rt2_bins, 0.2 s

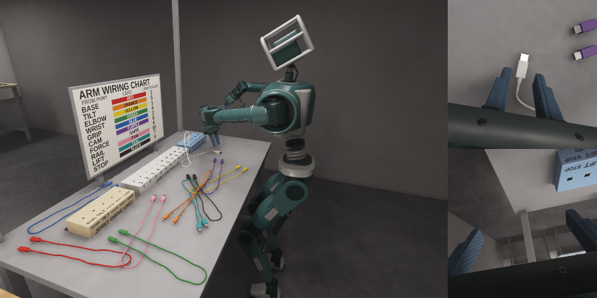R 461 -345 206, 64 0 -77, 0 100 0, 110. L 408 -86 60, -39 11 -91, 27 96 0, 30. Base. Camera -38 1204 598, 27 -88 -39, -95 -31 3

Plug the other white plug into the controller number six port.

0 128 128 128 128 128 128 0 123 130 106 129 129 128 186 128 128 128
